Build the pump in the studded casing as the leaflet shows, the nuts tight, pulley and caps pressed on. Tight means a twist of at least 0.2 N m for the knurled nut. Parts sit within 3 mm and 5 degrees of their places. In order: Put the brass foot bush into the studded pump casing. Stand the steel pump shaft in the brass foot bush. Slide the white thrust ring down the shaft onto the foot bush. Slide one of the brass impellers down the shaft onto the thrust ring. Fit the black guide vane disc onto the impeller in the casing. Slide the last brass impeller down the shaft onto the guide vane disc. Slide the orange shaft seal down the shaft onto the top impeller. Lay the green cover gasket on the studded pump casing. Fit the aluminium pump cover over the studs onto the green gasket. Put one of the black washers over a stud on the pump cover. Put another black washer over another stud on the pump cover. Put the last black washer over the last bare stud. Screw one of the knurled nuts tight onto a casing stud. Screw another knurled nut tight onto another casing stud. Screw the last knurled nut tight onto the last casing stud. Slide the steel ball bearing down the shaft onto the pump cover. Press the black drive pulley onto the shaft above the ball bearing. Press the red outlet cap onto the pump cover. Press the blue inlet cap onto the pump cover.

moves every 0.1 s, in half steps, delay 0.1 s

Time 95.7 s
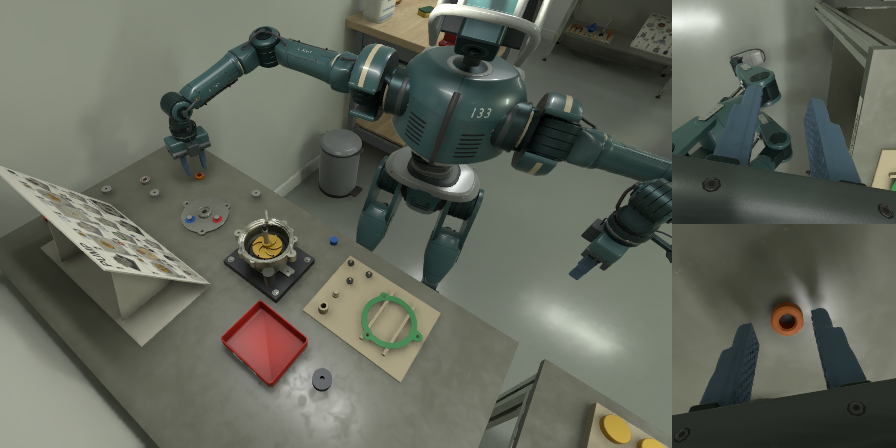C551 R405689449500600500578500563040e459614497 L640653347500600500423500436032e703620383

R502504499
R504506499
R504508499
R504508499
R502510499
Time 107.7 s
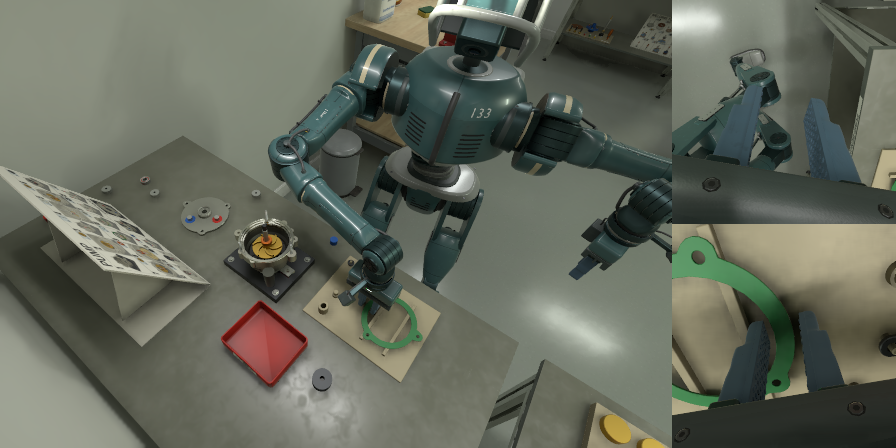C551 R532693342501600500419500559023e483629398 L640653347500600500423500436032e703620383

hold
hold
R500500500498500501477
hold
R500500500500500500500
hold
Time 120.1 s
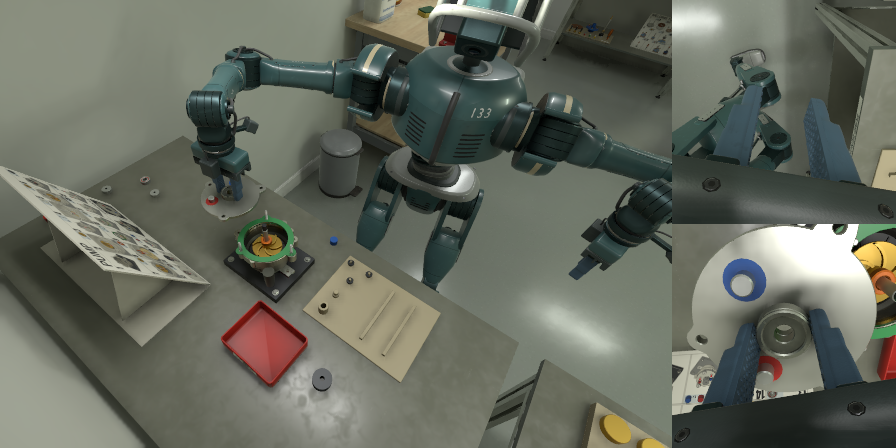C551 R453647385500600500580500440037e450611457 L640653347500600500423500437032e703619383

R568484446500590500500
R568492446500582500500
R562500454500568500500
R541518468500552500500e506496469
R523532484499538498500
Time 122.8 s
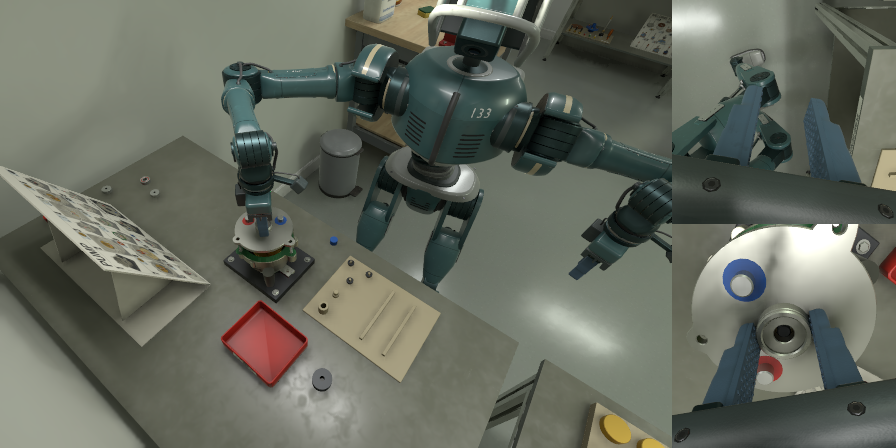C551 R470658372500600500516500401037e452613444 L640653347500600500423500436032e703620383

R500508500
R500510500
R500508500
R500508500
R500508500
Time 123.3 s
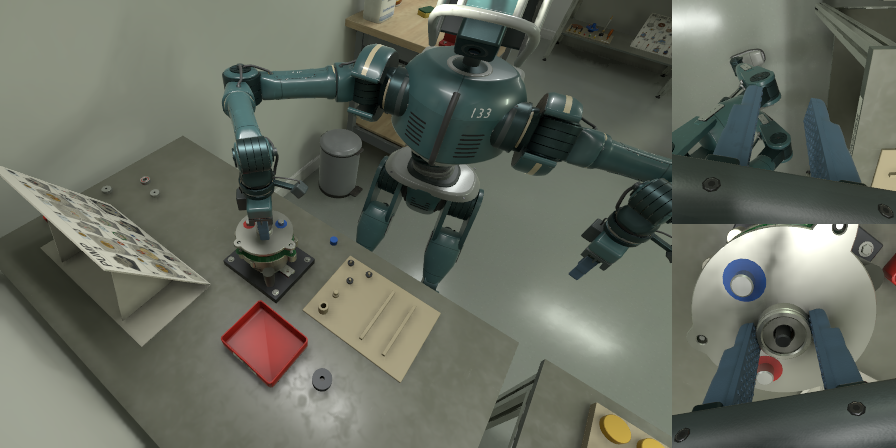C551 R470660372500600500516500401037e452614444 L640653347500600500423500436032e703620383

R500510500
R500510500
R500508500
R500508500
R500508500
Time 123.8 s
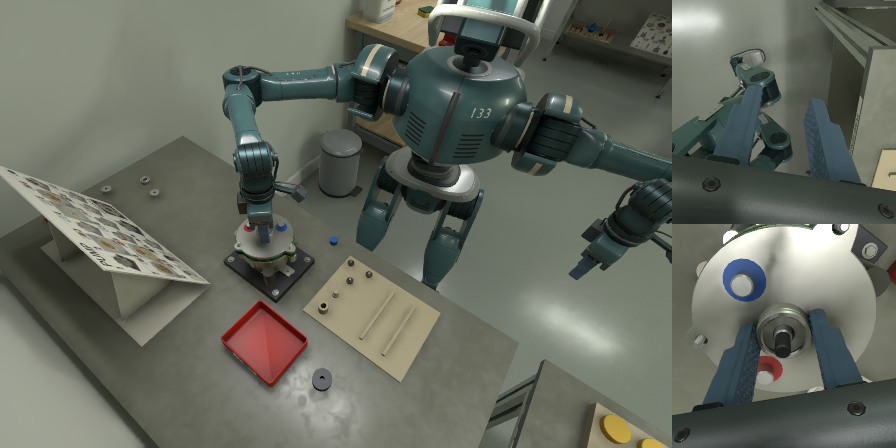C551 R470664372500600500516500401037e452616444 L640653347500600500423500436032e703620383

R501508502
hold
R500502500500500500510
R500500500500500500509
hold
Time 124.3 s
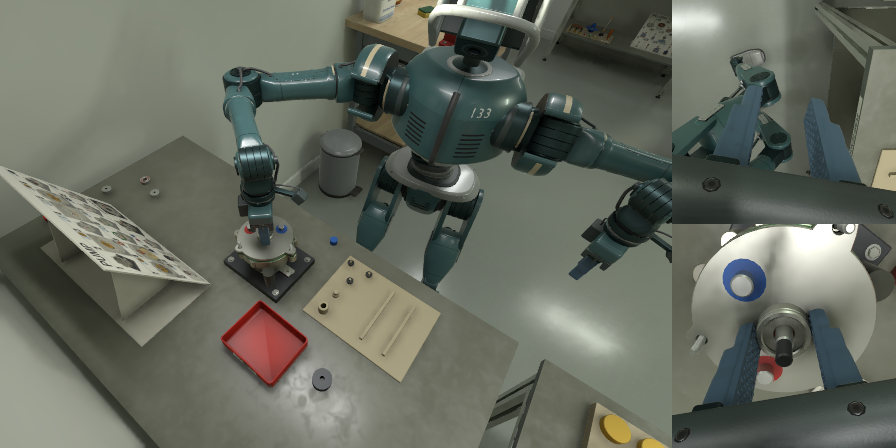C551 R470665372500600500516500401037e451616444 L640653347500600500423500436032e703620383

hold
hold
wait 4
R500472500
R502442499500500500486
R506422498500496500500
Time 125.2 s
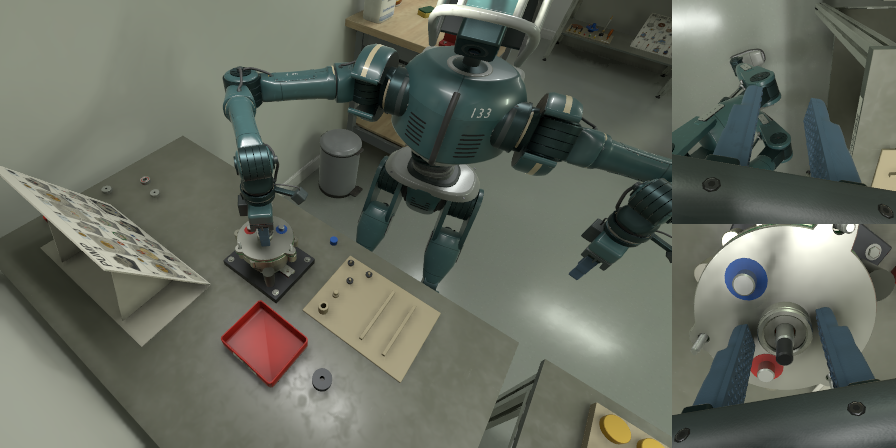C551 R470664372500600500516500401046e451615444 L640653347500600500423500436032e703620383

R510426499500494500500
R528458497500490500500
R552494494500486500500
R582528488500476500500
R604546485500468500500e513508455
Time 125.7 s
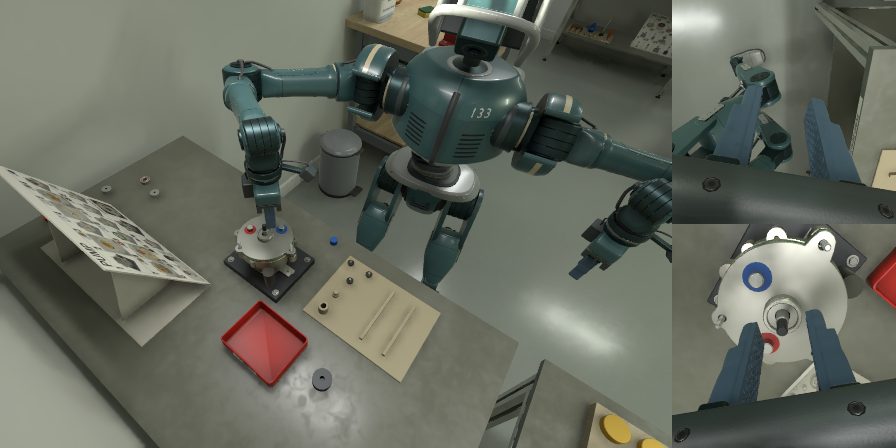C551 R478651371500600500525500403032e453612439 L640653347500600500423500436032e703620383

R616554485500462500500
R618554485500458500500
R616556485499456498500
R618556485499454498500
R616554485500458500500
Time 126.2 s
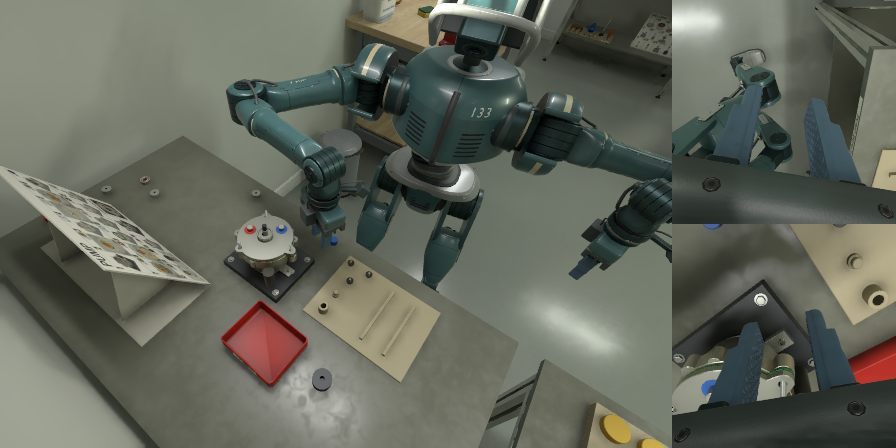C551 R505664368500600500555500417032e458615425 L640653347500600500423500437032e703619383

R614554486500462500500
R598554488499468498500
R575556492499476498500
R542558495500484500500
R518558497500490500500
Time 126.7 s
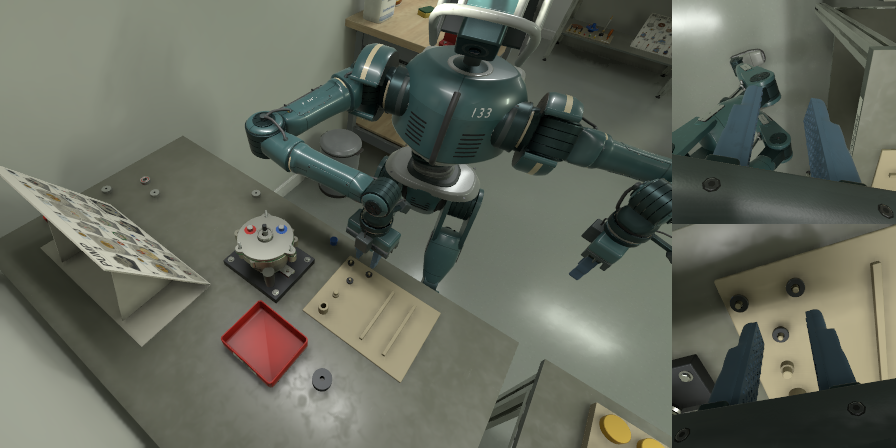C551 R532678365500600500579500438032e471623408 L640654347500600500423500437032e703619383

R502536499
hold
hold
hold
R499500498
R499504498
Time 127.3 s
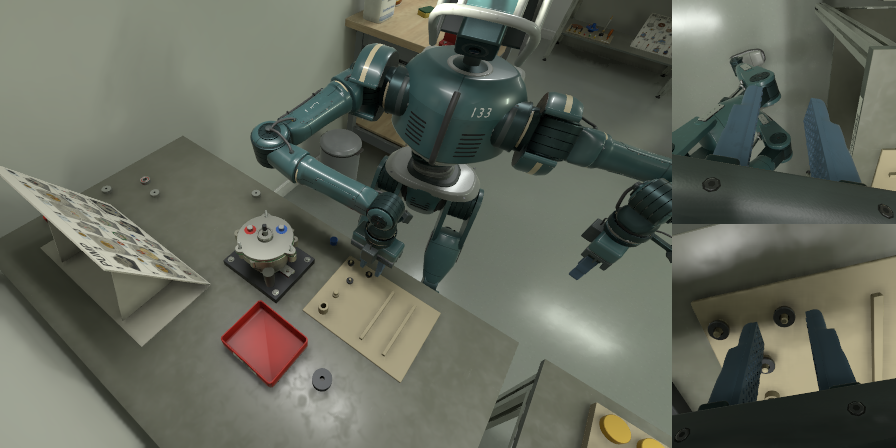C551 R534686365500600500581500442032e473627407 L640653347500600500423500437032e703619383

R500508500
R500510500
R500512500
R500512500
R500512500
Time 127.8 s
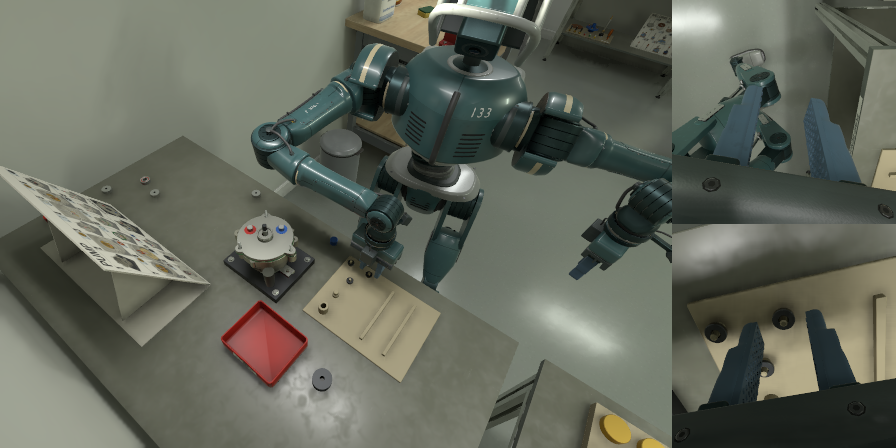C551 R534688364500600500581500442032e473628407 L640653347500600500423500436032e703619383

R500510500498500501500
R500510500
R500510500
R500510500
R500510500
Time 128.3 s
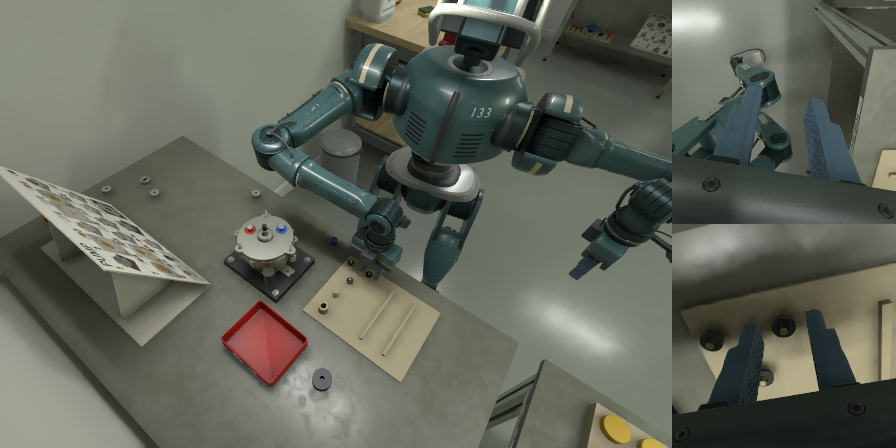C551 R534691364500600499581500442032e473630407 L640653347500600500423500436032e703619383

R500510500
hold
hold
R500500500500500500468
hold
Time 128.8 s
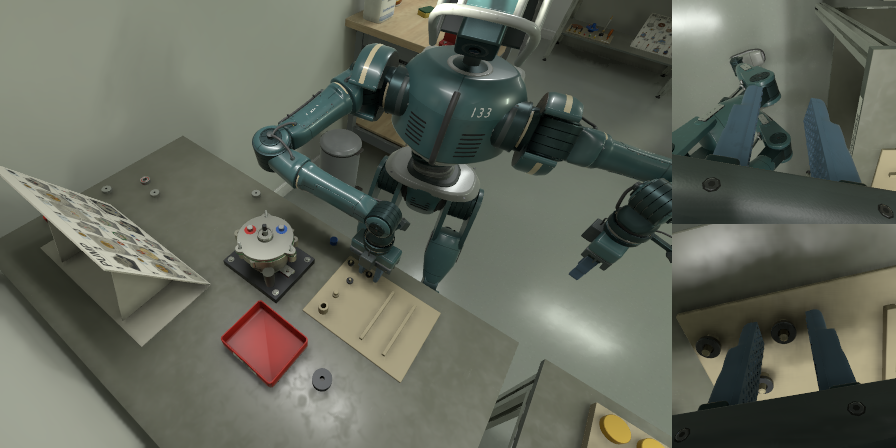C551 R534693364500600499581500442032e473630407 L640653347500600500423500436032e703619383

hold
hold
hold
hold
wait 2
R498472501500502500500e494476500
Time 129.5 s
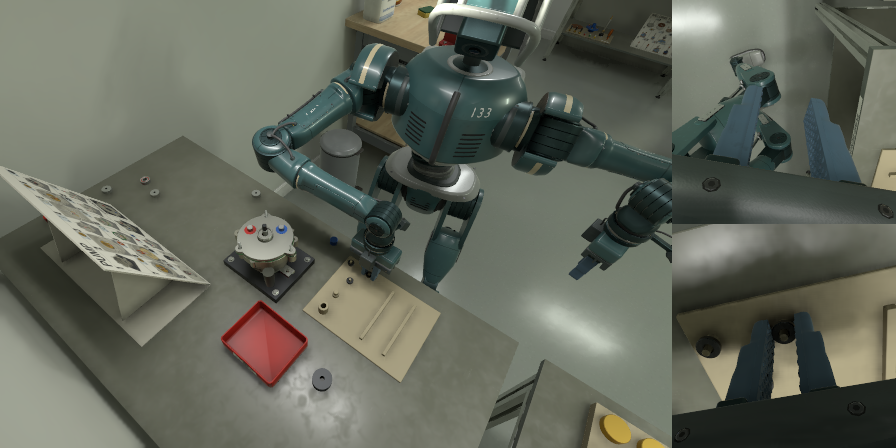C551 R534693364500600499581500442017e473630407 L640653347500600500423500436032e703619383

R492444502500504500500e492464500
R472432510500510500500
R447440520502516499500
R417444530502522499500
R396446538502528499500
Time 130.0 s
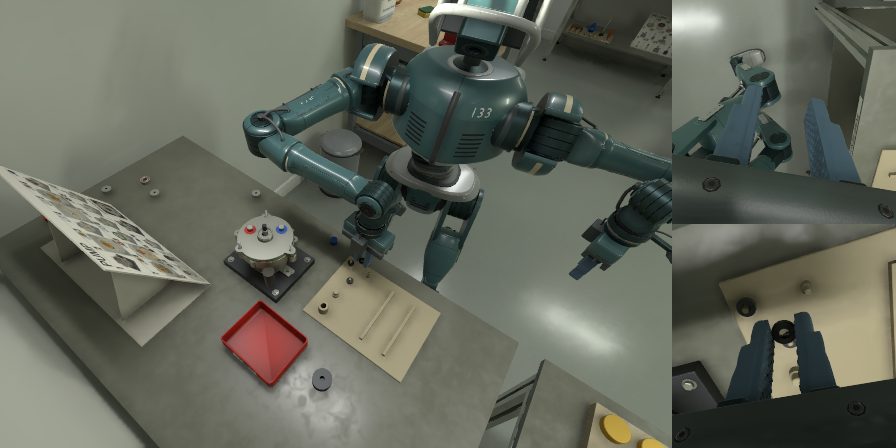C551 R526679367500600499576500435017e468623411 L640653347500600500423500437032e703619383

R385446543500534500500
R388448545500534500500
R385446543500536500500
R387446543502536499500
R387446543502534501500
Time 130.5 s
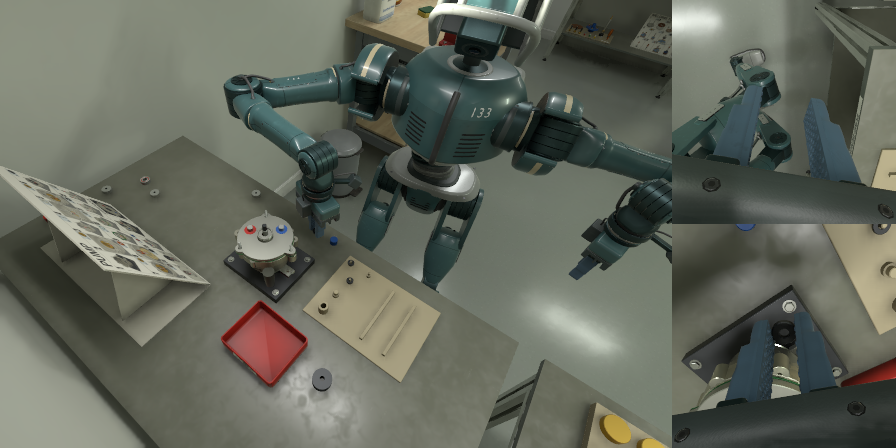C551 R494663379501600499550499413017e452616442 L640653347500600500423500436032e703619383

R387448543502532501500
R402458537500526500500
R423476529500518500500
R451504517501510502500
R475526509501508502500
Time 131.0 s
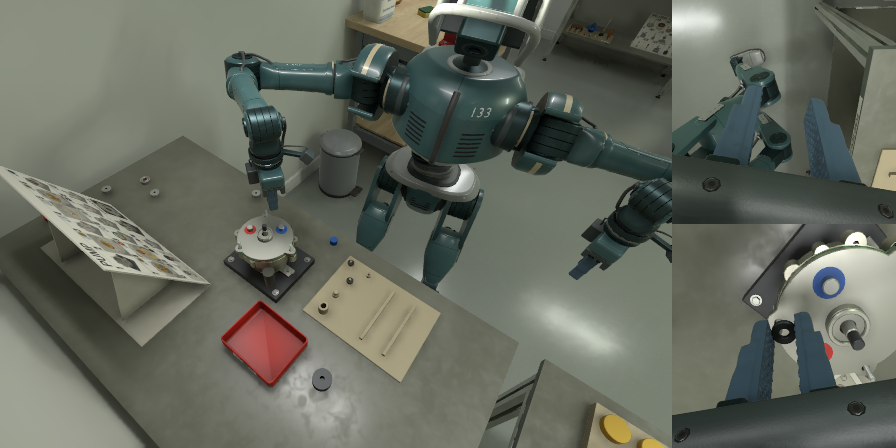C551 R472655387501600499531499405017e450613457 L640653347500600500423500436032e703619383

R491524505
R498510501
hold
hold
R500502500
R498504499e500494500 Le500502500
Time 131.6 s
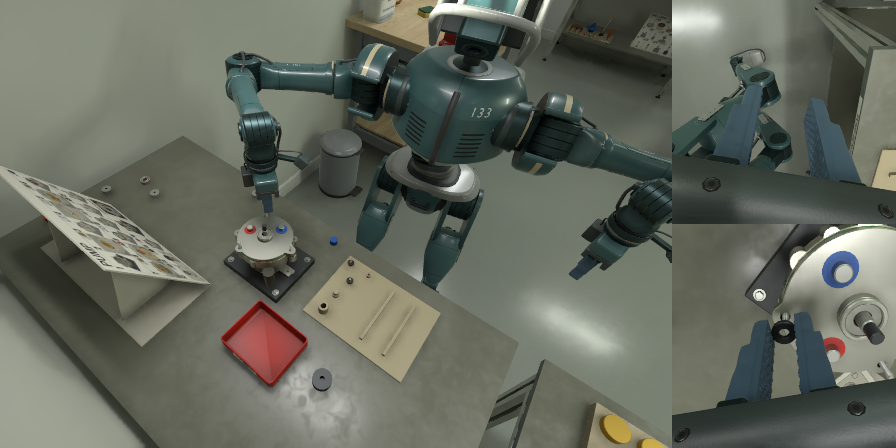C551 R470658388500600500529500404017e450615459 L640653347500600500423500436032e703619383

R496508499
R495508497
R496510499
R498510499
R500512500
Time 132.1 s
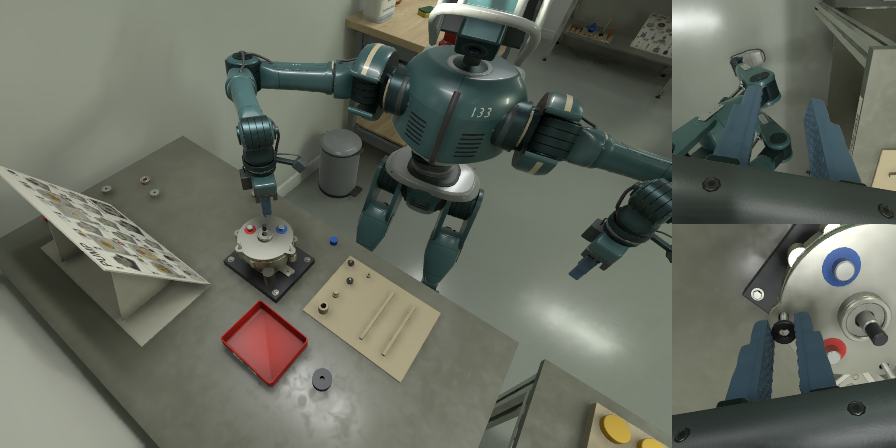C551 R469661387500600500529500404017e450614460 L640653347500600500423500437032e703620383

R500512500
R500510500
R500510500
R500510500
R500510500
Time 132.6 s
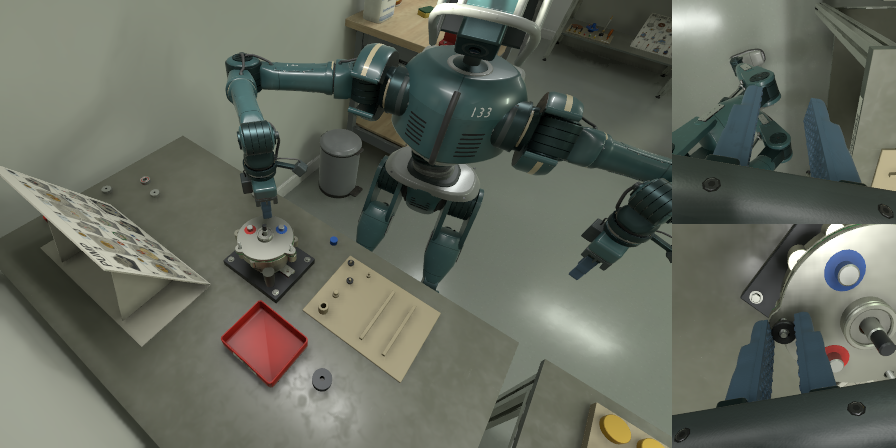C551 R469663387500600500529500404017e450615460 L640653347500600500423500436032e703620383

R500510500
R500510500
R500510500
hold
R500502500500500500511
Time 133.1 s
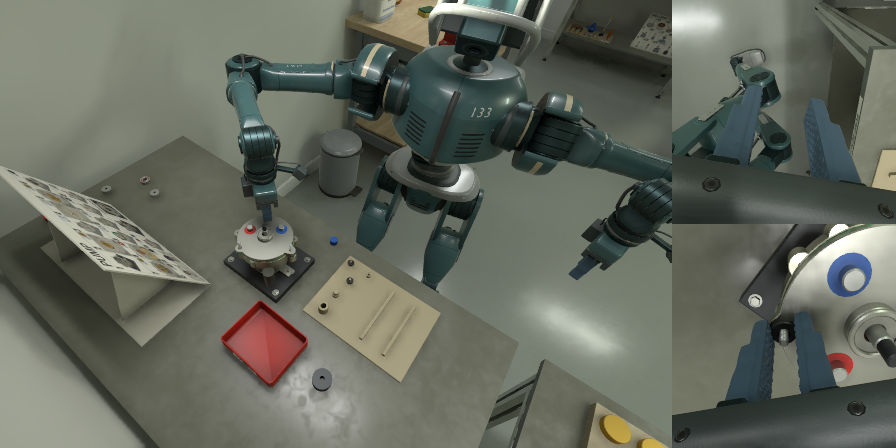C551 R469666387500600500529500404017e450616460 L640653347500600500423500436032e703620383

hold
hold
hold
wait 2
R500472500
R502444499500498500504
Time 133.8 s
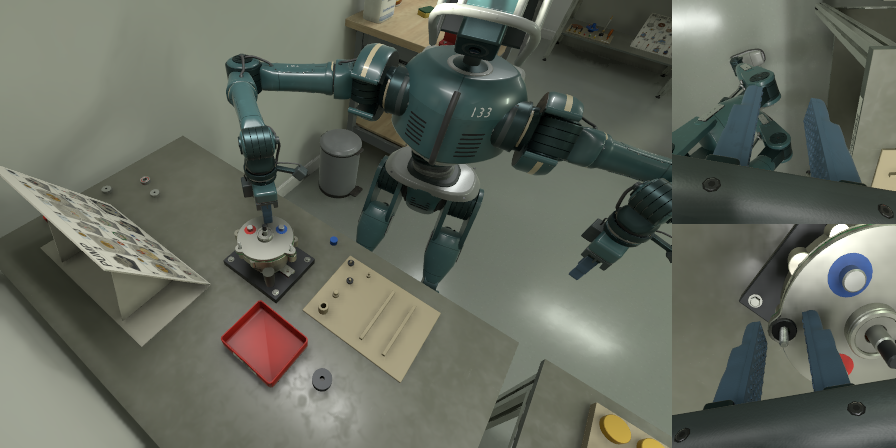C551 R469664388500600500529500404028e450615460 L640653347500600500423500436032e703620383

R511438493500496500500
R525452485500492500500
R554480471502488499500
R580506458502482499500e507496432
R600526446500476500500e513498416
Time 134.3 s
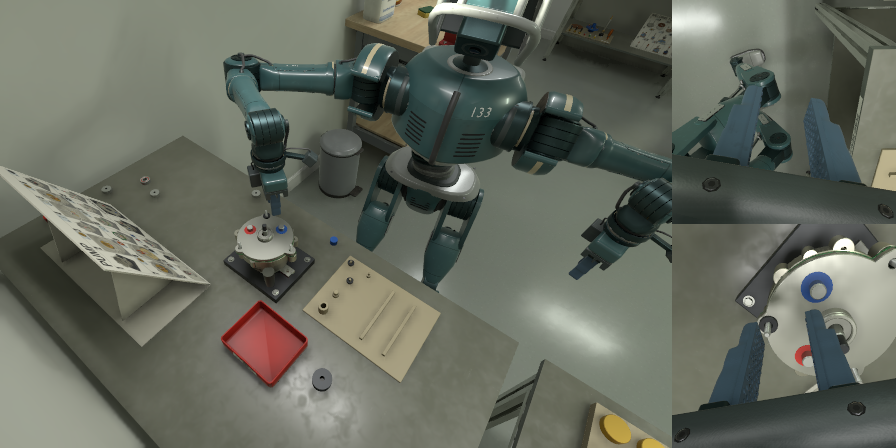C551 R479655382500600500538500407032e451613450 L640653347500600500423500436032e703620383

R608534440500472500500
R611542441500468500500
R607550444499468498500
R603560445499468498500
R598566447500472500500
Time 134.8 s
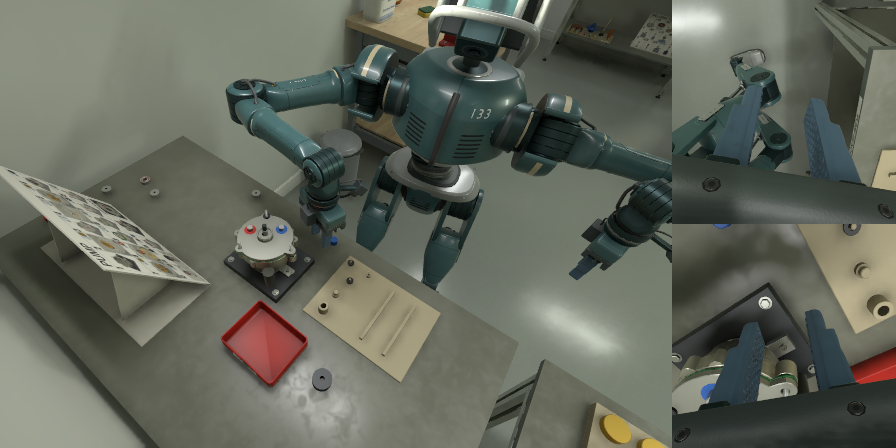C551 R507667367500600501562501421032e459617424 L640653347500600500423500436032e703620383

R585568454498476501500
R567568465498480499500
R536566480498488499500
R514562492500494500500
R501540498
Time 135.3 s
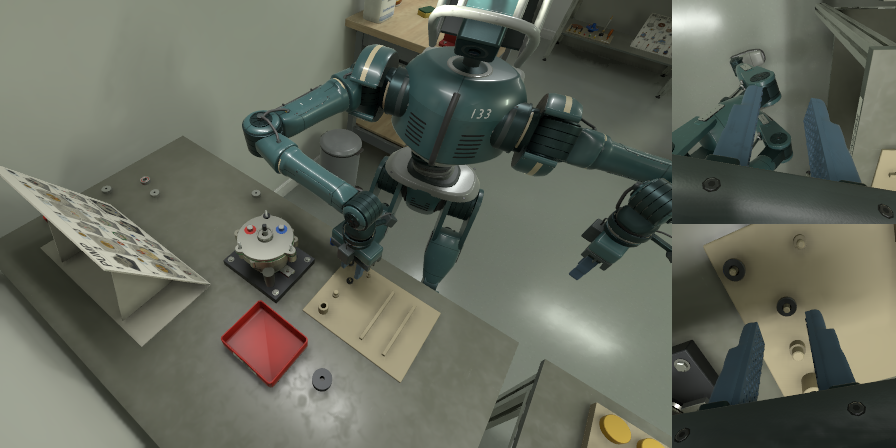C551 R522684360500600501573500431032e468625411 L640653347500600500423500437032e703620383

hold
hold
hold
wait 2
R500502500
R500506500
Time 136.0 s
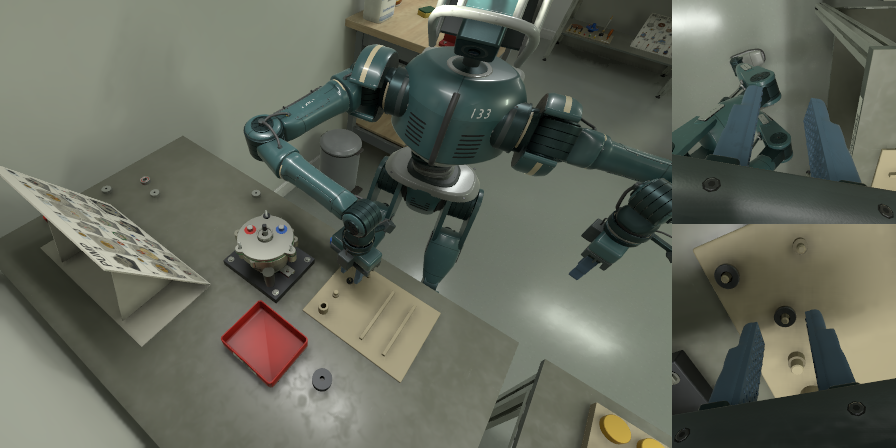C551 R522686360500600501573500431032e468626411 L640653347500600500423500436032e703620383

R500510500
R500512500
R500512500
R499510498
R499510498498498501500
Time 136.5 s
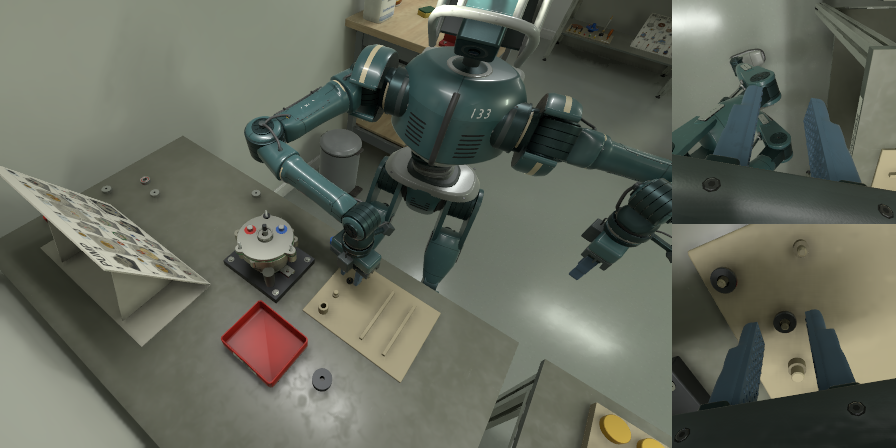C551 R522689360500600501573500431032e469628411 L640653347500600500423500436032e703620383

R500510500
R500510500500500500500
R500510500
R500510500
R500510500
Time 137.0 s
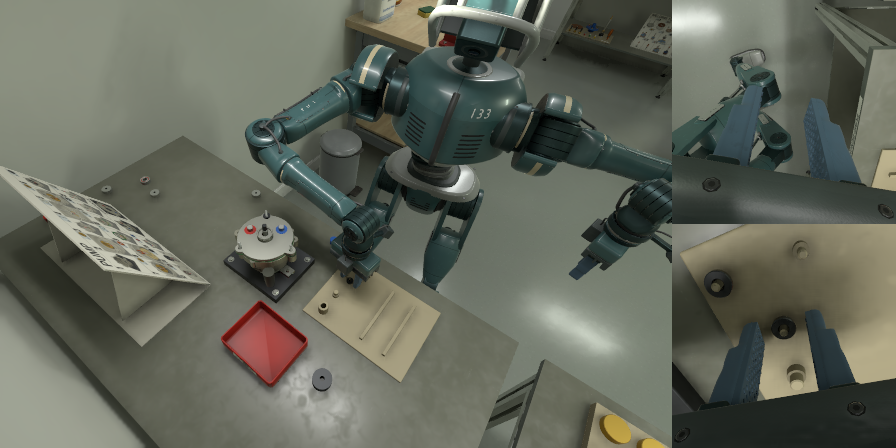C551 R522691359500600500573500432032e469629412 L640653347500600500423500436032e703620383

R500508500
hold
R500502500
R500500500500500500468
R500500500
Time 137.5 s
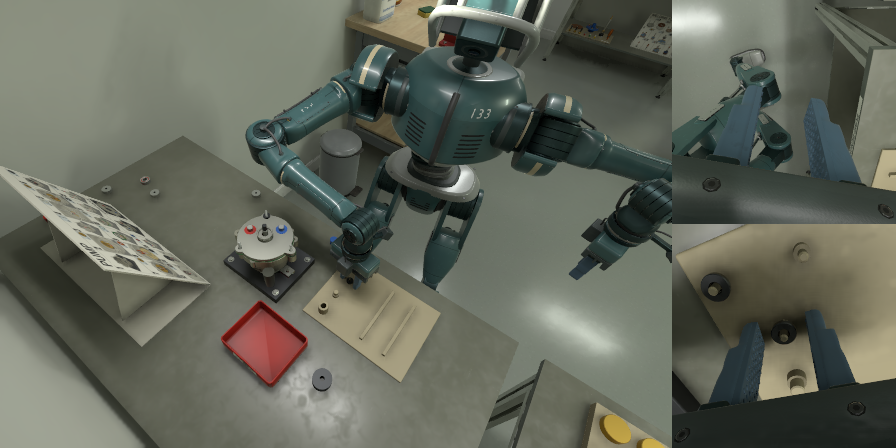C551 R522693359500600500573500432032e469629412 L640653347500600500423500436032e703620383

hold
hold
hold
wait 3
R498472501500502500500
R494442502500506500500
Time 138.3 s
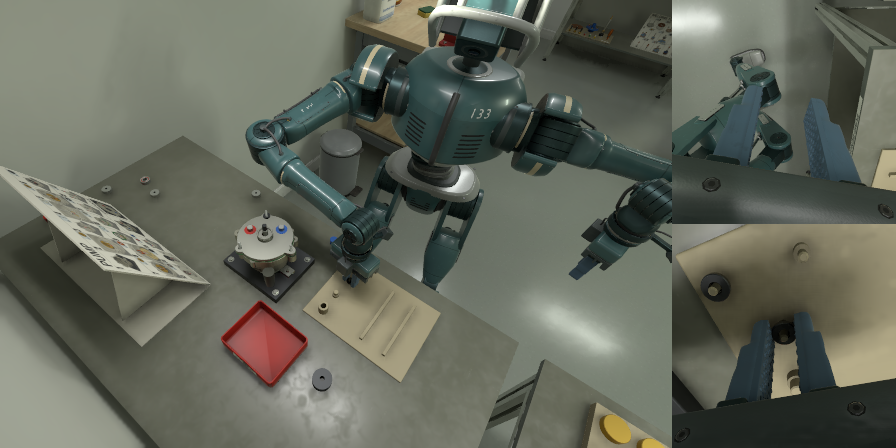C551 R522693359500600500573500432017e469629412 L640653347500600500423500436032e703620383

R472422503500512500500e481458515
R448418508500518500500e471452531
R424416510499524498500
R408416512500530500500
R402416514502532499500
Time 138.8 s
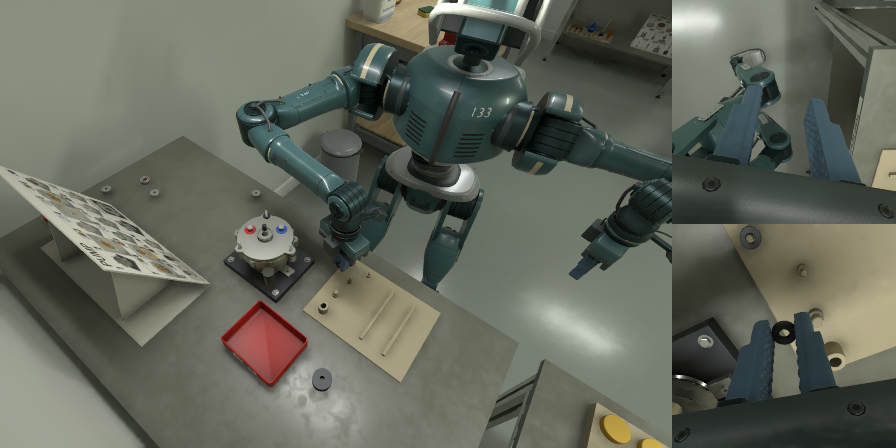C551 R512674361500600499564499423017e463620418 L640654347500600500423500437032e703620383

R407418515502530499500
R420434511500524500500
R438456508501516502500
R460494505501510502500
R480520503500506500500
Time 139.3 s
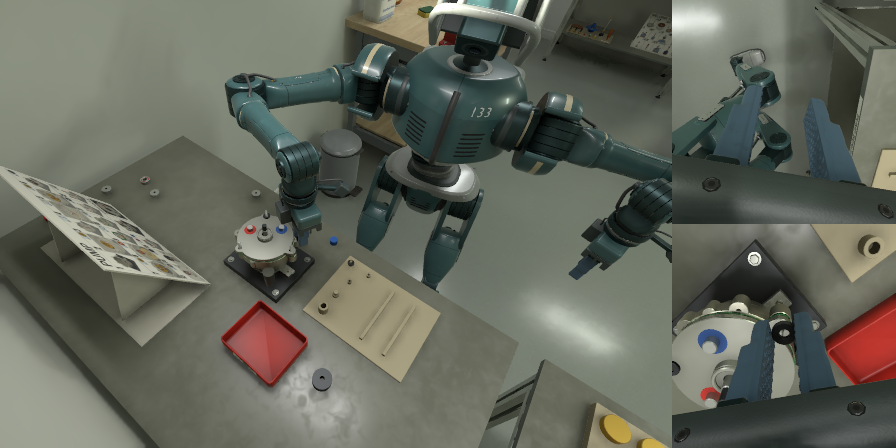C551 R489655364500600500543500410017e456612431 L640653347500600500423500436032e703620383

R492522502
R498510501
hold
hold
hold
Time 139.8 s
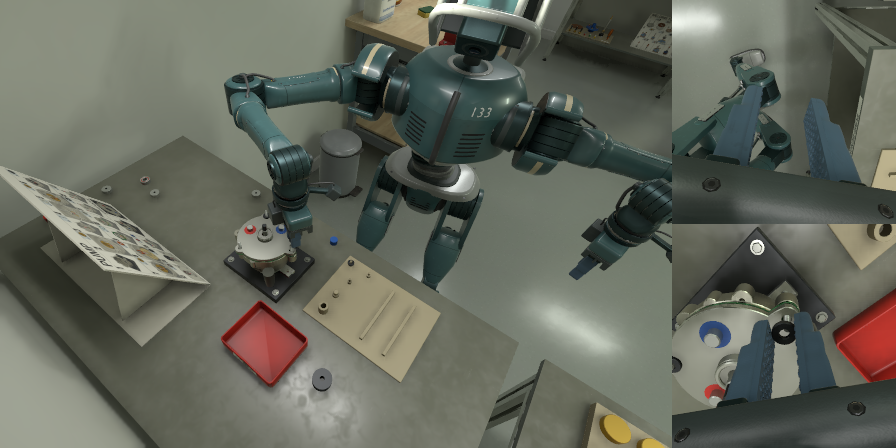C551 R487659364500600500542499409017e455613431 L640653347500600500423500436032e703620383

R498504499
R495508495
R493510496
R495510495
R495510497
R499510498
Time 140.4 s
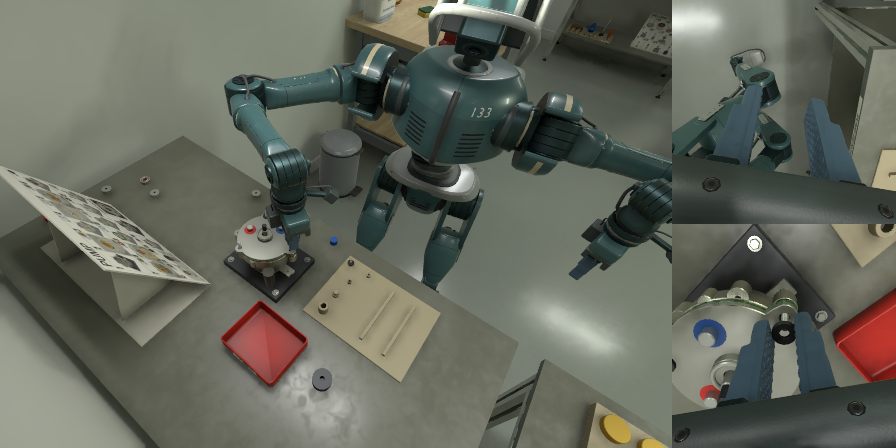C551 R486660363500600500542500409017e455614431 L640653347500600500423500436032e703620383

R500510500
R500510500
R500508500
R500508500
R500510500
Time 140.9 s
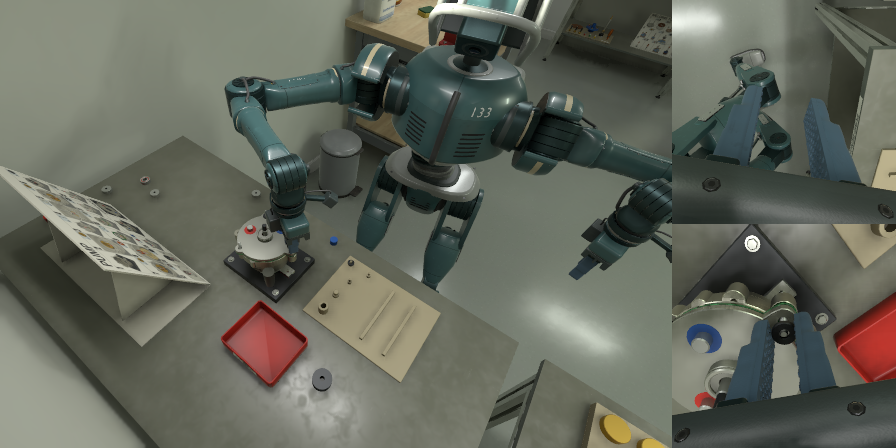C551 R486663363500600500542499409017e455615431 L640653347500600500423500436032e703620383

R500510500
R500510500
R500510500
hold
R500502500500500500511
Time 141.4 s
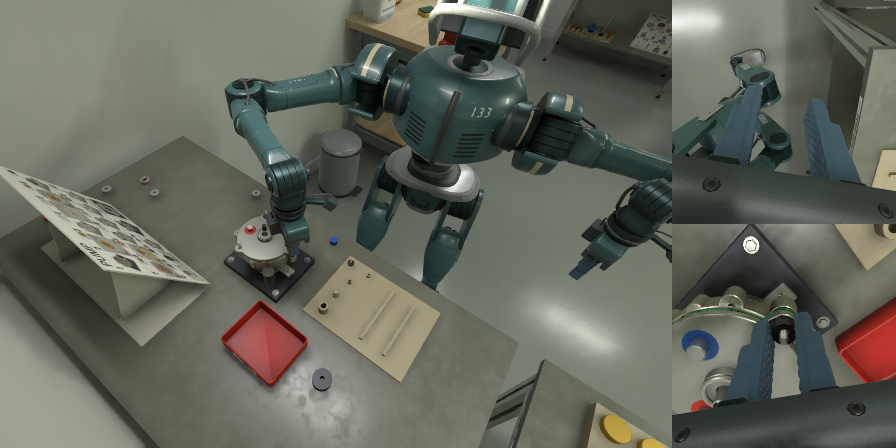C551 R486666363501600500542500409017e455616431 L640653347500600500423500436032e703620383

hold
hold
hold
hold
hold
R500474500
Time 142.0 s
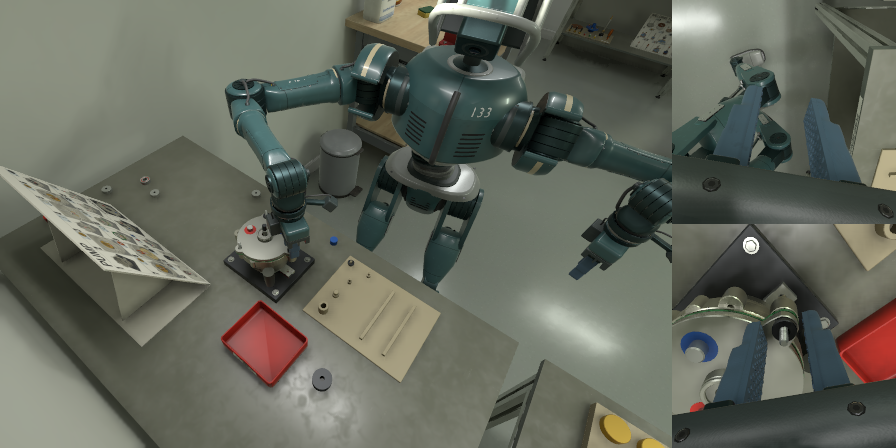C551 R486666363500600500542500409028e455616431 L640653347500600500423500436032e703620383

R502448501500500500504
R509442502500496500500
R518460506500492500500
R538492511500486500500
R558524516500480500500
